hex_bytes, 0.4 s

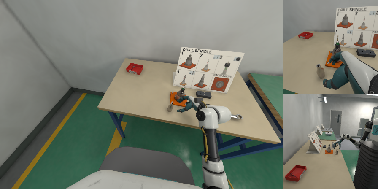R 237 545 351, -58 79 18, 30 0 95, 59, tips 15 10 124, 23 84 125, 6 84 125, -10 40 66, -21 39 60. Base. Camera 628, 0 78 63, 100 0 0

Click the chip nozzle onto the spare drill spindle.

81B80789B8008008007517FF8448008007BD8007FD7C4800800800800800800800800800800
